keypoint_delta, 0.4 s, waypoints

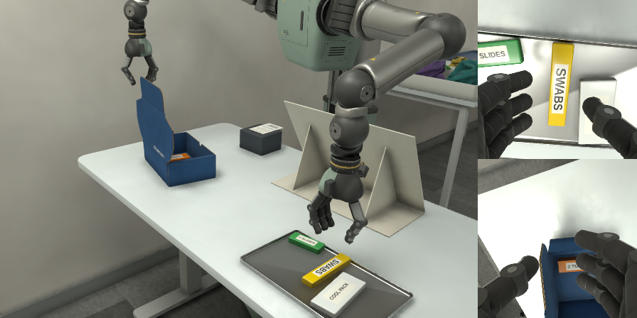R -341 345 1539, 1 100 0, 89 0 45, 34, tips 0 -27 145, 23 25 146, 0 25 147, -23 25 147. L 223 507 826, 0 100 0, 66 0 -75, 47, tips 0 33 145, 23 -31 146, 0 -31 146, -23 -31 146. Base. Camera 1361, 1 38 92, 100 -2 0

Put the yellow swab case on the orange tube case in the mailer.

R500500500505499502497499498t500500500i500500499m500500499r500500500 L508583500503500498497500505t500500500i500500500m500500500r500500500 B500500500
